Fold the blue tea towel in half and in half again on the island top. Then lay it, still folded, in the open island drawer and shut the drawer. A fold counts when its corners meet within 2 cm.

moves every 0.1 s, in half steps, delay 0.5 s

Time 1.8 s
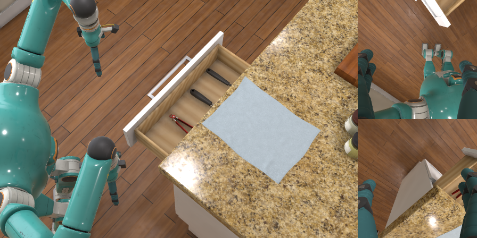C564 R448808348500600501491499600126t500425646i512574647m488574647e422769280 L430788449499600500508500400126t500575645i512426647m488426647e392766501

hold
R500494500e512510501 L498494500e492488499
R498478500500500498500e530522503 L498478500e488472499
R498460500e538518506 L498460500500500498500e490460497
R498450500e535508512 L498450500e494456497
R500448500e530502517 L498448500e496454496
R500454500e524498517 L500454500e498458496
R502468500e513490511 L502468500e498462500
R504488500e504488502 L506488501500500502500e498474502
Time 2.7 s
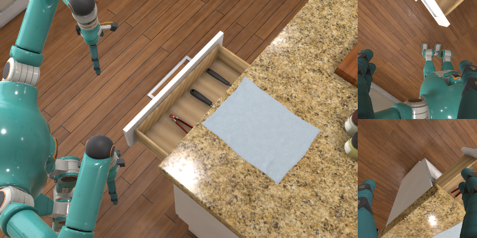C564 R447804348501600501491499600126t500425646i512574647m488574647e425771280 L430785449500600500508500400126t500575645i512426647m488426647e390763501

R504502502500500502500 Le500490502
L502504500
R500500500
hold
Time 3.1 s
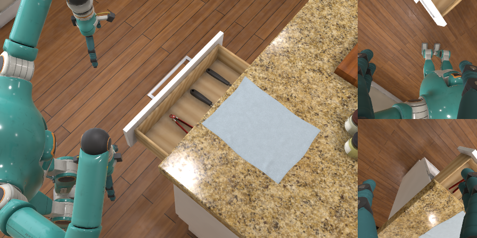C564 R447793348501600501491499600126t500425646i512574647m488574647e432772283 L430774449500600500509500400126t500575645i512426647m488426647e389754500

Rt500501500i500499500m500499500 Lt500499500i500501500m500501500
R515498526501514492500t500509500i500491500m500491500e502480518 L536504502499514494500t500491500i500509500m500509500
R543500567502534482500t500512500i500488500m500488500e502450542 L594510508496534483500t500488500i500512500m500512500
R563504591502546476500t500511500i500489500m500489500e504436563 L627518513497546476500t500489500i500511500m500511500
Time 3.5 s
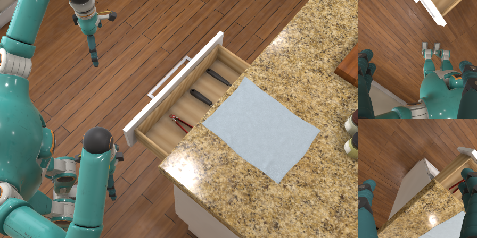C564 R448793348500600501491499600126t500425646i512574647m488574647e432770283 L431774449499600500509500400126t500575645i512426647m488426647e389750500

R567504593505550474500t500508499i500491499m500491499e511452571 L631520514497548474500t500492500i500509500m500509500
R563506591509548473500t500506500i500496500m500496500 L628522509501548472500t500494500i500504500m500504500
R559510587511546473500t500503500i500501500m500501500 L624524509503546472500t500499500i500499500m500499500
R558510582511546473500t500501501i500495500m500495500 L620526508505544472500t500499501i500505500m500505500e533518487
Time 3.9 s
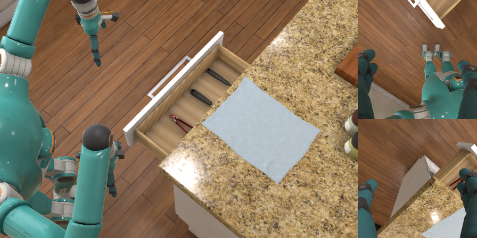C564 R450793352504600501499499600120t500430646i512568647m488568647e432769285 L436774449503600499501499400121t500570646i512432647m488432647e390751500

R556514580511544475500t500499500i500498500m500498500 L616528510505542472500t500501500i500502500m500502500e531518487
R554514578513540475500t500503500i500496500m500496500 L610530509507542473500t500496500i500503500m500503500e531522487
R553518574515540475500t500515500i500490501m500490501 L606532507509540471500t500485500i500510501m500510501
R551518568515538475500t500503500i500497500m500497500 L600532506511536471500t500498500i500502500m500502500
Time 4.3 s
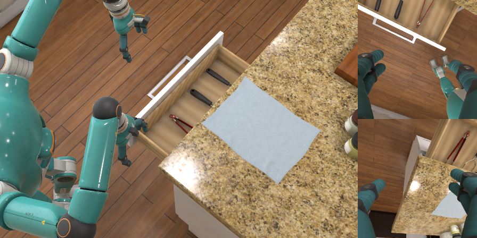C564 R465794372522597500534492594099t500441646i512558647m488558647e435759300 L464779452519598494466501406100t500559646i512442647m488442647e399755497

R550520563514536477500t500497499i500503499m500503499 L594534506513534473500t500493500i500506500m500506500
R546522559514534477500i500506499m500506499 L590536505513532475500t500507499i500494499m500494499
R543524555514532477500 L584538505513530475500
R541524549514530479500 L578538504515528475500
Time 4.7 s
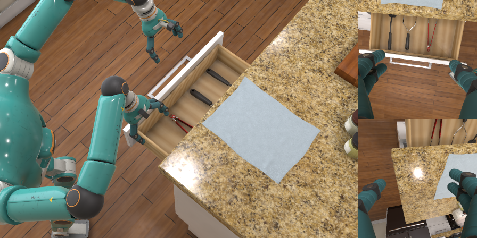C564 R477797389539592498559477577095t500443646i512555647m488555647e439758317 L489786454535593489439513422096t500557646i512444647m488444647e408759493

R540526544514530479500 L574540504515528475500i500498500m500498500
R538526540514528479500 L568542503514526477500
R536528536514526479500 L562542502516524478500
R533528530514524481500 L554540500516522478500
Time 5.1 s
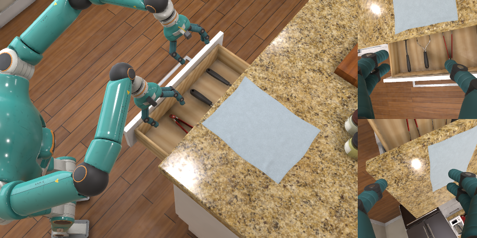C564 R488802403552585494573459556095t500443646i512555646m488555646e440760332 L510794455548587487426532441089t500554646i512447647m488447647e415765489

R532528521514524481500 L548542501514520479500
R528528517514522481500 L542544500514518481500
R527530513512520483500 L536546500516516482500
R525534509512518483500 L530546499516516482500e506522501
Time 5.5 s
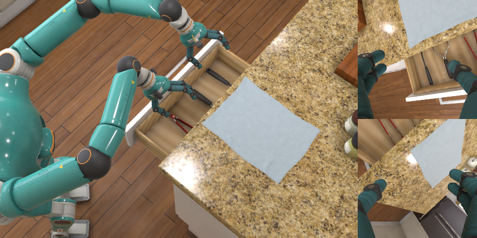C564 R497807412562577490575444534096t500443645i512556646m488556646e440765345 L526802456559580485422550462097t500557646i512443647m488443647e421773486

R523538506512518483500 L526548501514514483500
R522544502512518485500 L524552498514514485500
R520552500509516487500 L524556498514512485500
R518560500509514487500 L520558498513510487500
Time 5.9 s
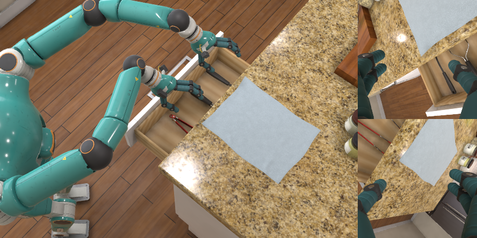C564 R504813416570570485571431514096t500443645i512556646m488556646e439771353 L536812456567572484426564481097t500558646i512443647m488443647e425780484

R516564498509514487500e500540516 L516562498513510487500
R514568497509512489500e498538516 L513564495511510487500
R513568493507512489500 L509564495509508489500
R509552495505508492500 L504546496507506493500
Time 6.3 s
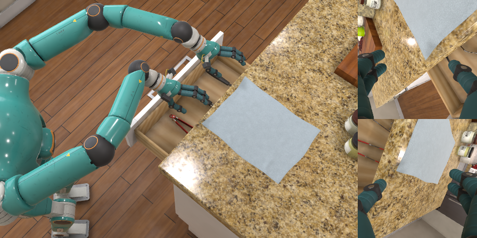C564 R509822417575563481564423498096t500443645i512556646m488556646e440778358 L542823456574566484433574496097t500558646i512443647m488443647e427786483

R504522498 L502522498
R500502500 L500502500
hold
hold
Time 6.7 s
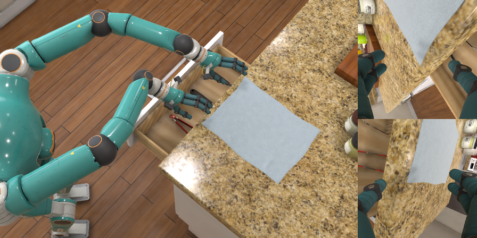C564 R513836417579557477556418486096t500443645i512556646m488556646e440787362 L546836455578560484440580508097t500558646i512443647m488443647e428794483

hold
R502514498 L504514500
R504526496 L506528501502498498500
R506534499500502500500 L508536499
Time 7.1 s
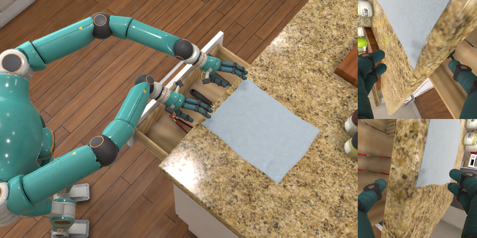C564 R514841416579556476553417484096t500443645i512556646m488556646e439792363 L546841455579559484442581511097t500558646i512443647m488443647e428797483

R506532499 L508534499500500500500
R504532498 L508534501
R504530498 L508532501
R504532498 L508532501
R504530498 L506534501
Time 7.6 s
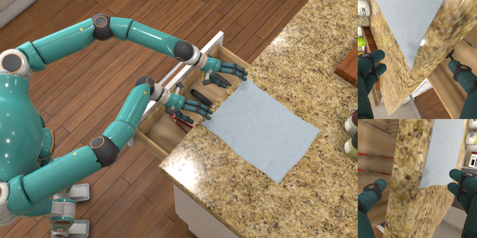C564 R514844416579556476554417484096t500443645i512556646m488556646e440794363 L547844455580559485443581512097t500558646i512443647m488443647e429799482

R504518500 L504520502
hold
Ri500497501
Ri500496501m500497501
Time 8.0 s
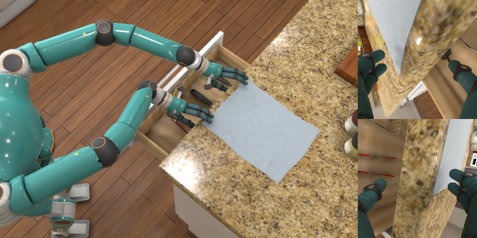C564 R516851415579556475553417483096t500443645i512556646m488556646e439799365 L549851455579559485442581512097t500558646i512443647m488443647e430803479

Ri500495501 L502502500
Rm500496501 L502506500
Ri500494501m500495501 L500510500
Ri500493501 L500510500m500501500
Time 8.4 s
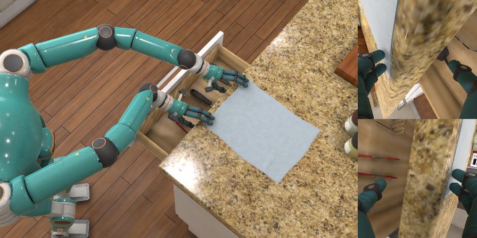C564 R516854415579555475553417483099t500443645i512559646m488559646e438802365 L549856455580559485443581512097t500558646i512443647m488443647e431806477

Rm500495501
Ri500492501m500494501 Lm500503500
Ri500492502 Li500503500m500504500
R498506500 Li500504500
R491506505i500491502m500494501 L493504505m500505501
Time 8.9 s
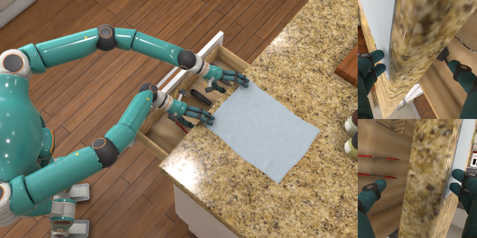C564 R516854415580555475553417483099t500443645i512559646m488559646e438802365 L549856455580558485443581512099t500558646i512442647m488442646e431807477

R485506512502500502500 L485504512i500505501
R478504518m500493501 L480504518m500506501
R476504520i500490501 L480506518i500505501
R478506520 L480506516m500506501
R478506518 L480506516i500505501
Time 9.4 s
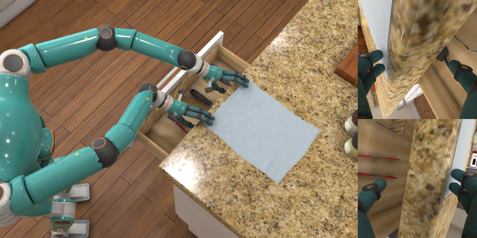C564 R516854415580555475552416484099t500443645i512559647m488558646e438802365 L549856455580558484443581511100t500558646i512441646m488441646e431807477

R478506518e491492511 L480506516
R480504518 L480506514i500505501m500506501
R487500513i500492500 L487500511
R496494504i500500499 L496496504
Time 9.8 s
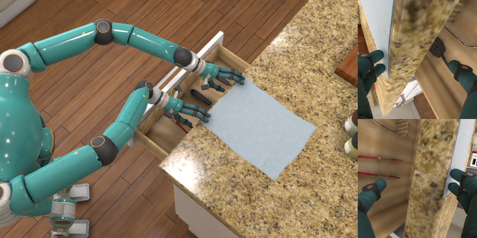C564 R512854418580555475552416483097t500443645i512557647m488556647e438802367 L546856459580558485443582512099t500558646i512442646m488442646e428805482

R500490500i500506499 L500490500
R500488500 L500488500m500498500
R500492500i500505500m500502500 Li500501500m500496500
Rm500504499 Li500498500
